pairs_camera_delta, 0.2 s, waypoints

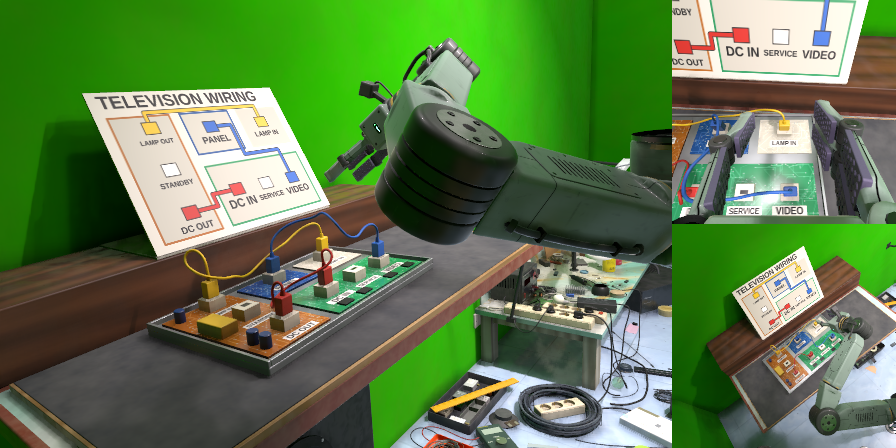R 18 -96 890, -59 52 62, 60 -23 77, 60. Base. Camera 308, -8 -97 -22

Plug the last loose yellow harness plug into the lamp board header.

done
